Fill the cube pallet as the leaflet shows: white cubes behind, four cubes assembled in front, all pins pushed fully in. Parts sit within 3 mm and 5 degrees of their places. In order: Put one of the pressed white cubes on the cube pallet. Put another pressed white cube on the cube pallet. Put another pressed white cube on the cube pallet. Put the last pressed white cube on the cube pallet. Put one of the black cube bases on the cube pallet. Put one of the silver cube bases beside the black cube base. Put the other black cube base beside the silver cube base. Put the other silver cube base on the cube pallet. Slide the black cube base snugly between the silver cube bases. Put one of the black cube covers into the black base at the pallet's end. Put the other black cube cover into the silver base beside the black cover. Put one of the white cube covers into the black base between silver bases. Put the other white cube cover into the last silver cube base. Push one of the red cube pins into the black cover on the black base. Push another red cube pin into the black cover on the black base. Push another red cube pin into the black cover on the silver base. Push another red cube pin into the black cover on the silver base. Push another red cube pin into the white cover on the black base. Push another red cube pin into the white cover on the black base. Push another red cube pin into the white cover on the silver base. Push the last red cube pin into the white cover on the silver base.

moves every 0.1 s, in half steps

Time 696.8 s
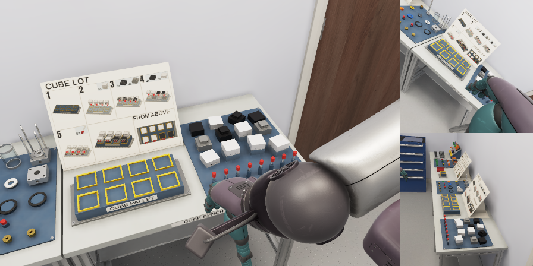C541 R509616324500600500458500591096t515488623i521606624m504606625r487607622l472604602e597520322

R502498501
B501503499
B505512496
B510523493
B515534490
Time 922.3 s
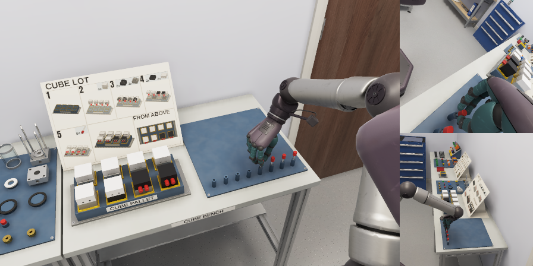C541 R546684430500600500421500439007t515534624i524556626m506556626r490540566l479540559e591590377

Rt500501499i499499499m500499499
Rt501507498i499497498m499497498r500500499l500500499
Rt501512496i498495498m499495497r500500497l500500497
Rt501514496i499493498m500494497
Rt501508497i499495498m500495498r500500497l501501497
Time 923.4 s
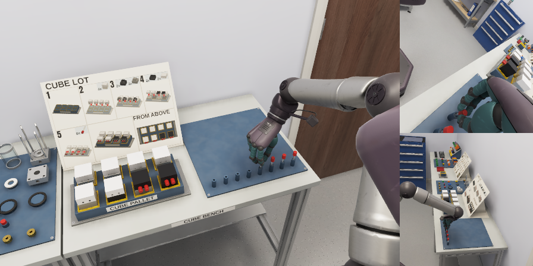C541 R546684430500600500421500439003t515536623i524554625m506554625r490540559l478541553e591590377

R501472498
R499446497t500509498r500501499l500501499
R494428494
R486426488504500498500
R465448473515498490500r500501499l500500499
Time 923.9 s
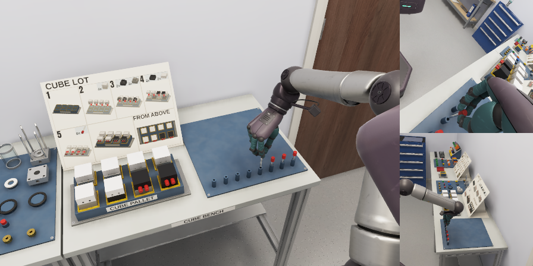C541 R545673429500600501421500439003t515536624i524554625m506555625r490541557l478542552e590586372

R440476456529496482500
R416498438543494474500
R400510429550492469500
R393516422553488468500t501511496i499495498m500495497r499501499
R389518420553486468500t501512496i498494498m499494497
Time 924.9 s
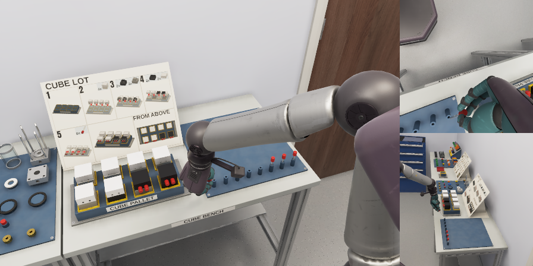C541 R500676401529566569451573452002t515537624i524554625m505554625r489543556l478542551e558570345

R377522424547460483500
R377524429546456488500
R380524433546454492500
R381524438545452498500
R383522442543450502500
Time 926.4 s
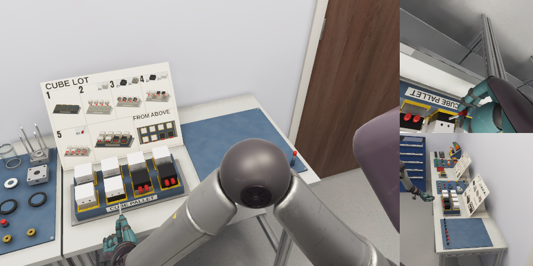C541 R444684375469500595474596491003t514536623i524553625m507555625r489543556l478542551e518587329

hold
R503496502
hold
hold
R504498500
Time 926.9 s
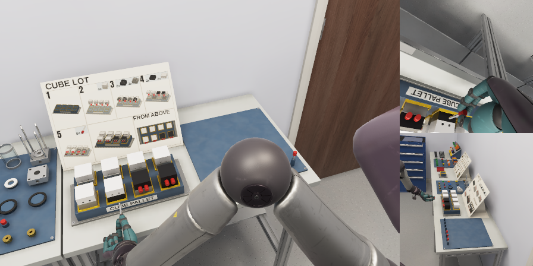C541 R444684375469500595474596491003t514536624i524554625m507555625r489543556l478542551e519586329

hold
hold
R501494510
R500488521502496501500t501508497i499496498
R500486528
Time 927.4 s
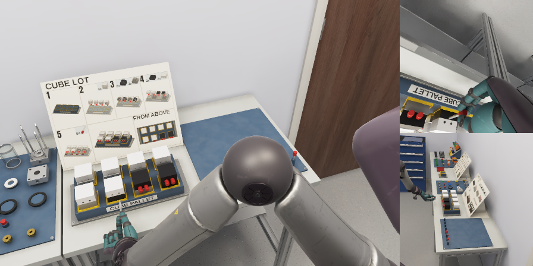C541 R444683378468500595474596492003t514536624i524554625m507555625r489543556l478542551e519586330

R500490528
R499494522500498500500
R497496517
R497496512
R497498512
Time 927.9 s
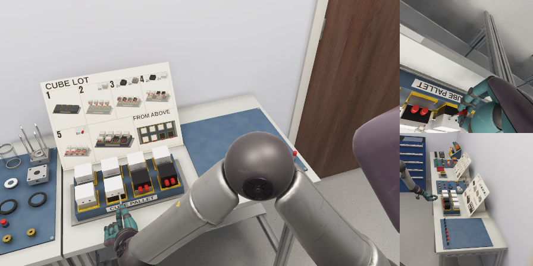C541 R443682382467499594474596491003t514536624i524554625m507555625r489543556l478542551e520586331

R498498511
R498498511
hold
Rt502508498
hold
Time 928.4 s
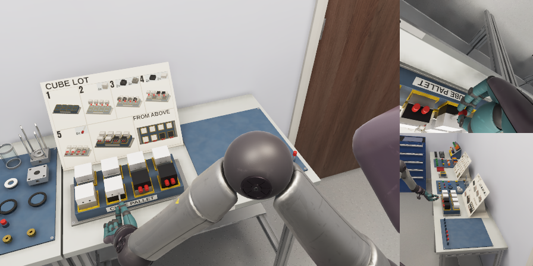C541 R443682384467500594474596491003t515536624i524554625m507555625r489543556l478542551e520586332

hold
hold
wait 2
R502500497
hold
hold
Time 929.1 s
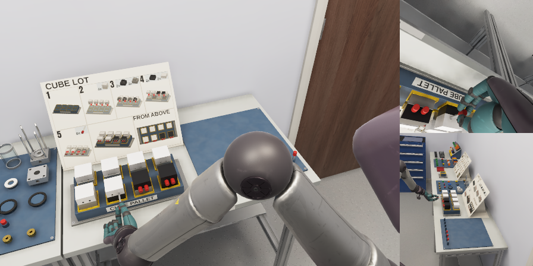C541 R443682384467499594474596491003t515536624i524554625m507555625r489543556l478542551e520586332

R503498499
hold
R501498503
R496498514
R493498528
R491496539
R489496542
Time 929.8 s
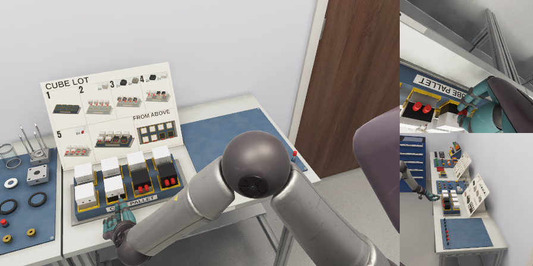C541 R441682388467499594474596491003t515536624i524554625m507555625r489543556l478542551e519587334

R491496536
R493498528t501506498i499497499m499496498
R498498515t500502500i500499500m500499500
R499498506t500499500i500501500m500501500
R502498501t500497500i500503500m501503500
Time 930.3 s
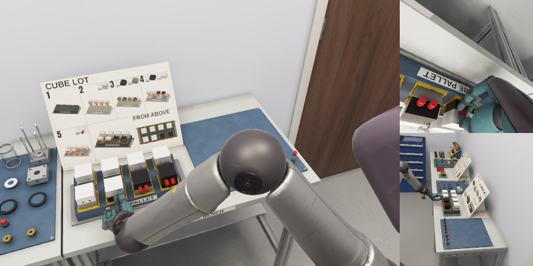C541 R440682394467500594474596491005t515535624i524555625m507556626r489543556l478542551e519588336

Rt500495500i500505500m500505500
Rt500494500i500508500m500508500r500498504l501499504
Rt500497500i500508500r500499503l500499503
Ri500507500m500503500r500498506l501498506
Rt500501500i499505500l500499503
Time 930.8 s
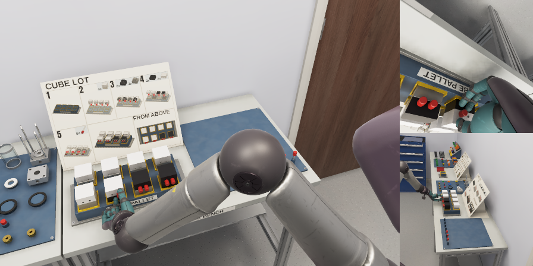C541 R440682394467500594474596491019t515530624i524564625m507564625r490541560l478540555e519588336

Rm500499500r500500502l500500503
Rr500500502l501500502
Ri500501501r501499503l501500502
hold
Ri501500501r500500502l500500501
R502498497
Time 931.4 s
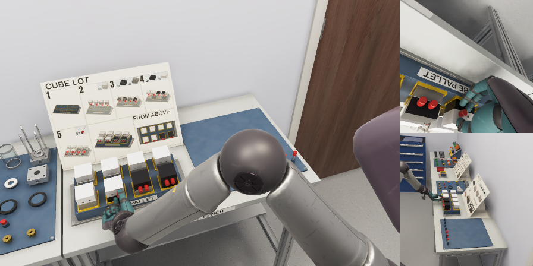C541 R440682394467500594474596491018t515531624i523565625m507563625r490540565l479539559e519588336

R510498478i501500500
R520498461i501499500
R536496461494504499500i500498500
R555492481486510496500t500499500i500499500m500501500
R584486511474518492500
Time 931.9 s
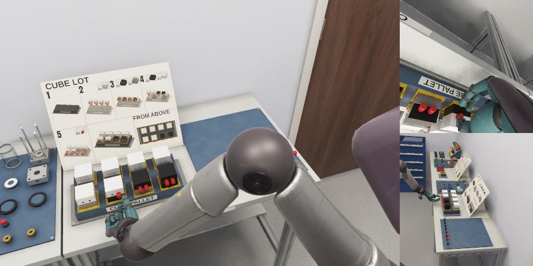C541 R444682388468502595474596489018t515531624i524564626m507563625r490540566l478539559e522585334

R608484533465522489500
R627482544457528487500
R635482550454532487500
R640482553450536490500
R642482554450538494500t500499500i500501500m500501500
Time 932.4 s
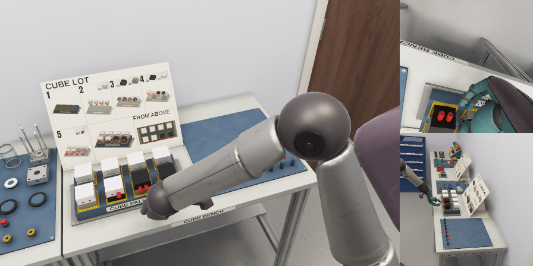C541 R474680398492535593478590464019t515530624i524564626m507564625r490540566l478539559e542574342

R643480557449540500500
R642480559450540503500
R640482562448540509500
R637482563448540514500i500501500
R636484565448538518500
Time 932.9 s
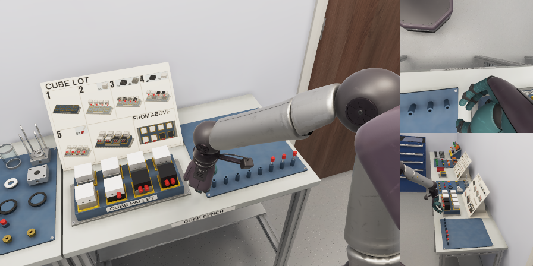C541 R506677410515569571460570440021t515529624i524565626m507565625r490540566l478539559e564571349

R632484563447536520500t500499500m500501500
R630484563448534523500
R627484564448532526500
R625486563447530527500
R622488561447528527500
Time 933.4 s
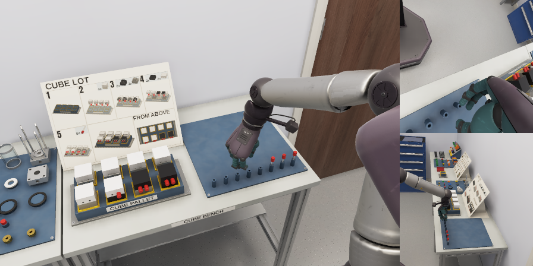C541 R535675423514594532434533433023t515528624i524566626m507566625r490540566l478539559e582576360

R613490556450526527500
R601496549456522523500
R577510535469514517500
R550522522481508510500
R523520509
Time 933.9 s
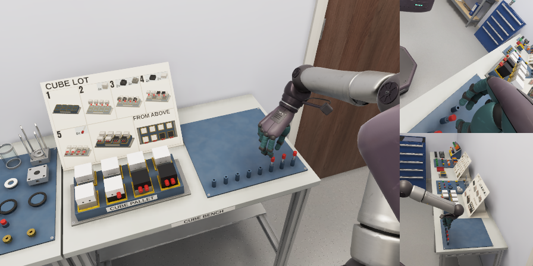C541 R555676432500600501421501438023t515528624i524566626m507566625r490540566l478539559e594588374

hold
hold
hold
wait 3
R498500499
hold
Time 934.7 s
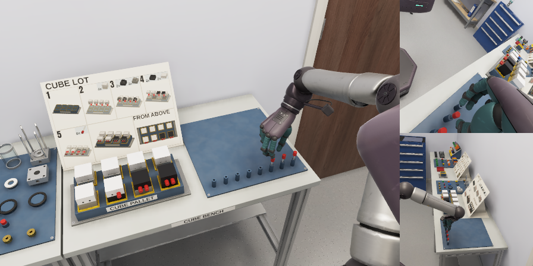C541 R555677433500600500421500439023t515528624i524566626m507566625r490540566l478539559e595589375

hold
hold
R499514497
R499528497
R499536497
R501532498
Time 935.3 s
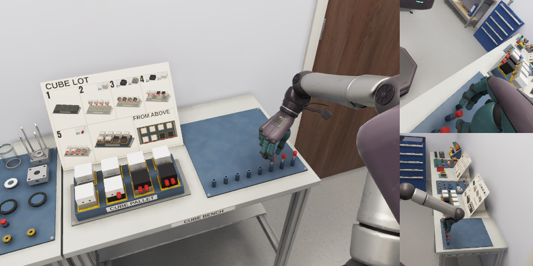C541 R555681433500600500421500439023t515528624i524566626m507566625r490540566l478539559e595591377

R501520498
hold
hold
Rt500505500i500494500m500495500
hold
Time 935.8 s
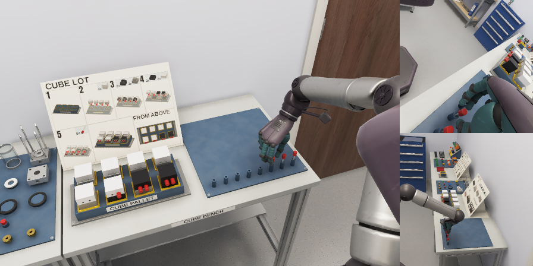C541 R555684433500600500421500439021t515529624i524564626m507565625r490540566l478539559e595592377

Ri499494500m500495500
Rt500504500i499494500m500494500
Rt500504500i500494500m500495500
Rt500504500i500493499m500494499
Rt500499500i500494499m499494499
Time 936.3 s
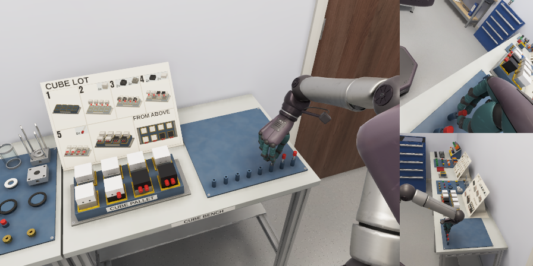C541 R555684433500600500421500439006t515535625i524555626m507557626r490540566l478539559e595592377

Rt501504499i499497499m499498499
R500500500t501510497i499496498m499497498r500501498l501500498
Rt502516495i498495497m500495497r500500497
Ri498494497r500500497l501500497
Ri498492497m500493497r500500497
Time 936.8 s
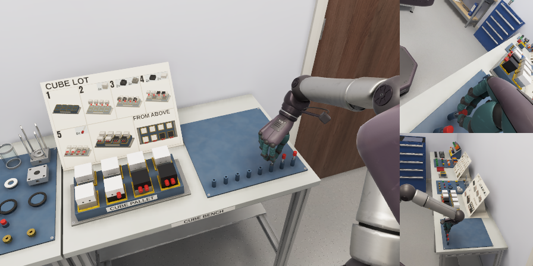C541 R555684433500600500421500439003t515537624i524554625m506555625r490540563l479539557e595592378

Rt501512496r500500497l501500498
Rr500500497l500500498
Rr500500497l500500498
hold
R501494498r500501498l500501498
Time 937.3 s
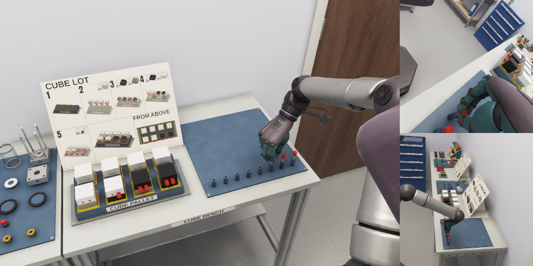C541 R555684433500600500421500439002t515537624i524553625m507555625r490540559l479540553e595592378

R501474498
R499450497
R496430495i498493498r500501498l500501499
R490426490501500498500
R472444477511496493500
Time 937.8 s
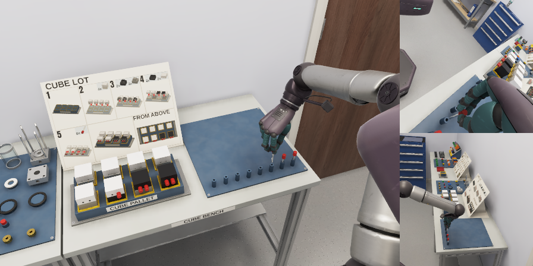C541 R554673432500600500421500439002t515537624i524553626m507555625r490542556l478541552e594588374

R451470460521490487500t501513495i498493497r499502499l500501499
R426492444534484481500
R408506431542480476500
R399512423547476474500
R397516419550474473500
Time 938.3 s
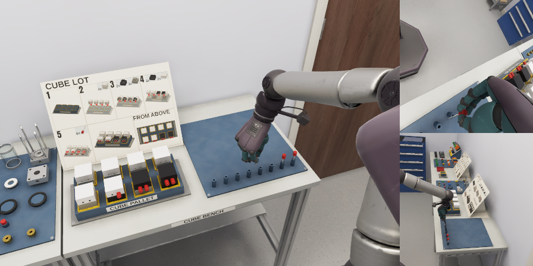C541 R536671420515594531433533433002t515537624i524553625m507555625r490543556l478542551e584575358

R398516418549472475500
R393518417548470477500
R390518418549468480500
R385520419548466481500
R382520420547466486500
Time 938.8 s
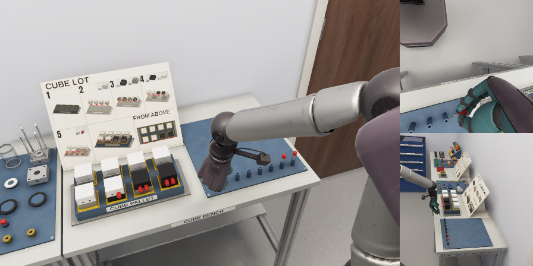C541 R511675403518572567458568439002t515537624i524553625m507555625r490543556l478542551e570568345

R378520423546464488500
R375520428546464492500
R375520432546464497500
R374522439544464500500
R373522440545466503500
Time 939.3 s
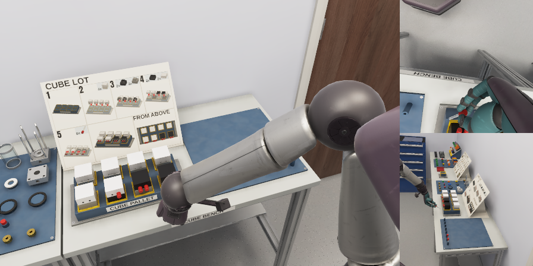C541 R481679389499542591477588459002t515537624i524553625m507555625r490543556l478542551e550571341

R372522446544466507500
R372522449545468510500e394546476
R375522453543470513500e397554475
R383522455540474514500
R403516464534478513500
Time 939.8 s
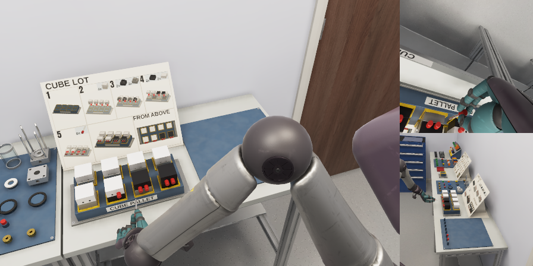C541 R451684378475510596476596484002t514537624i524553625m507555625r490543556l478542551e527582336

R429512475526484508500
R463504488516492505500
hold
R500498500
R502498501
hold
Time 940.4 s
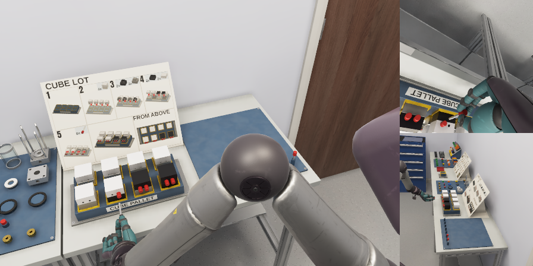C541 R444684375470500595474596492002t514537624i524553625m507555625r490543556l478542551e519587332

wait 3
R504498500
hold
R504498500
hold
hold
R493492508499496502500
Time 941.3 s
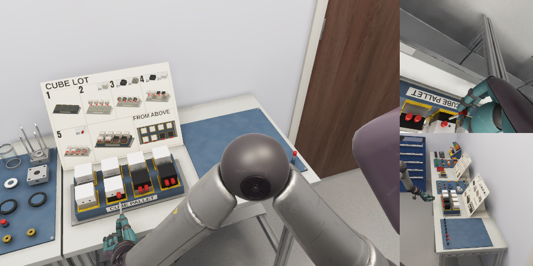C541 R444684376470500595474596491002t514537624i524553625m507555625r490543556l478542551e519587333

R482486515497494501500
R477484519496494500500
R477486519497494498500
R485490519
R492494518
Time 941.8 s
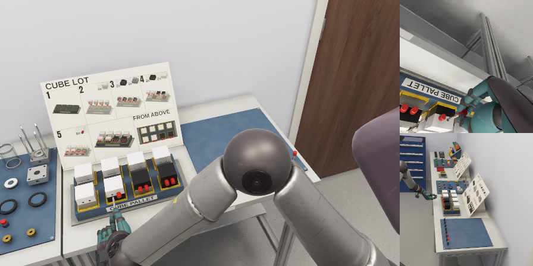C541 R440682380466503594475596488002t514537624i524553625m507555625r490543556l478542551e520587335

R496498514
R497498512
R498498511
R498498511
R500498507
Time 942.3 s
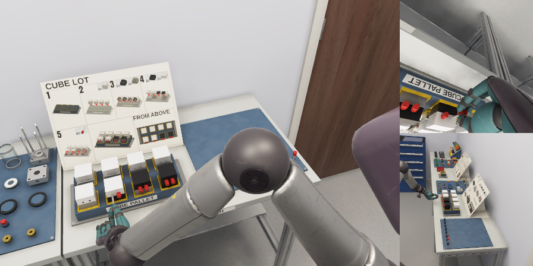C541 R438682383466503594475596488002t514537624i524553625m507555625r490543556l478542551e520587336

hold
hold
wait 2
Rt503513496i498493497
hold
R501498498
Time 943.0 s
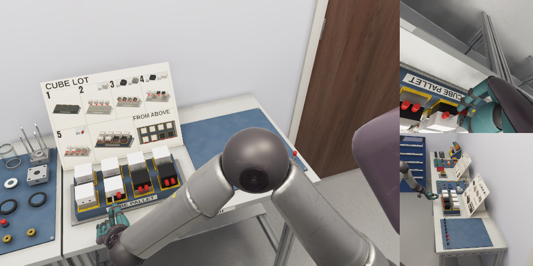C541 R438682383466503594475596488002t515537624i524553625m507555625r490543556l478542551e520588336

hold
hold
R497498512
R494498527
R490498538
R490498538
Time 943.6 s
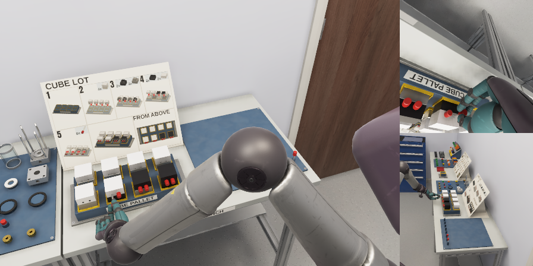C541 R437682387466503594475596488002t515537624i524553625m507555625r490543556l478542551e519589338

R492498534
R494498527t501510497i498494498m499495497
R496498514t500503499i499498499m500498499
R500498504t500499500i500501500m500501500
Rt500497500i500503500m500503500
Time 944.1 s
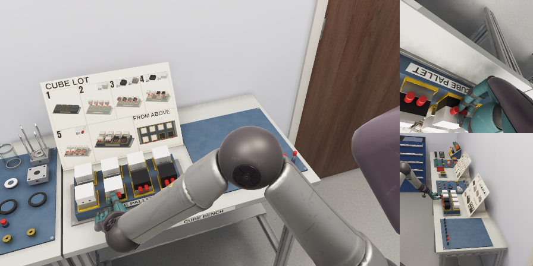C541 R435682393466503594475596488004t515536624i524554625m506556625r490543556l478542551e518590340

Rt500495500i500505500m500505500
Rt500493500i501510500m500508500r500498504l501498503
Rt500497500i500508500m500506500r500499504l501497505
Ri499504500m500502500r500498507l500499503
Ri499500500r500499504l500499505
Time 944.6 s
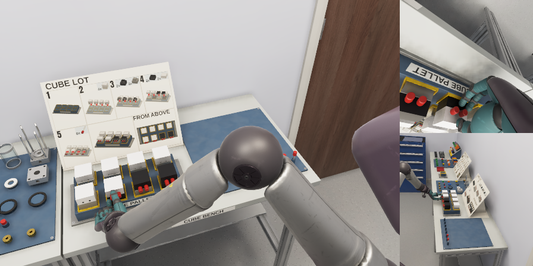C541 R435682393466503594475596488019t515530624i524564625m506564625r490542559l478540554e518590340

Rr500501503
Rr500500502l501499504
Rr500500502
hold
Rr500499501
R504498498r500499501
R506498485
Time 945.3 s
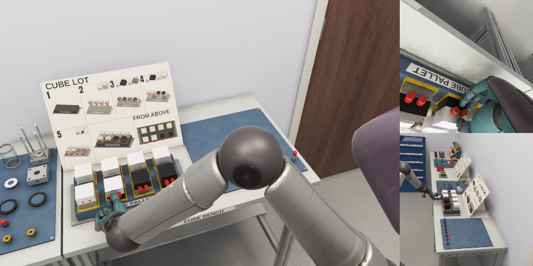C541 R435682393466503594475596488018t515530624i524563625m506563625r490540565l479539560e519590340

R511496474
R515492474
R516486484502504501500
R518482497503506502500
R519480504503508502500
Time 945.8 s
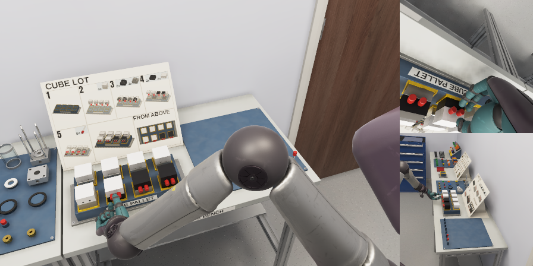C541 R437680389467502594475596489018t515530624i524563625m506563625r490540566l479539560e520588338

R513484510
R506490510
R502494508
R501498503502500501500
hold
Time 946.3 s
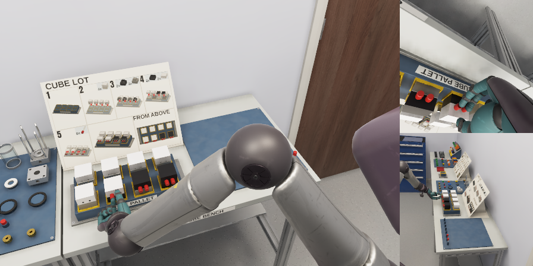C541 R439678390470501595474596491018t515530624i524563625m506563625r490540566l479539560e521587338

R502498501
hold
hold
Ri500501500
hold
